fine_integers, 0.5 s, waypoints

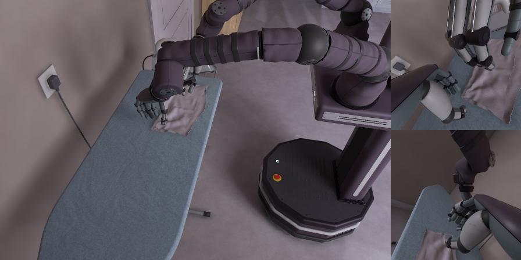R 649 345 1014, 11 42 -90, 33 84 43, 36, tips 15 16 140, 21 68 140, 4 67 141, -13 68 136, -27 70 121. L 727 432 951, 0 0 -100, -79 62 0, 36, tips 15 -16 139, 21 -67 140, 4 -67 140, -13 -68 136, -28 -71 121. Camera 437 1115 1622, 16 -69 -71, -97 -22 -1
64934,34483,101406,5520,29821,6876,3623,1493,1617,13959,2133,6756,14017,415,6726,14065,-1275,6832,13606,-2712,7042,12077,72702,43183,95143,13756,-28214,23,3581,1486,-1650,13921,2138,-6734,14042,355,-6728,14044,-1263,-6809,13571,-2791,-7087,12076

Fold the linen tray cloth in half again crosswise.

64193,27699,97077,4307,31130,15,3618,1502,1614,13955,2116,6798,14031,421,6787,14140,-1268,6779,13603,-2711,7056,12079,72712,42653,95141,13317,-28407,33,3630,1420,-1567,14004,2140,-6733,14041,358,-6728,14040,-1262,-6814,13567,-2742,-7013,12065
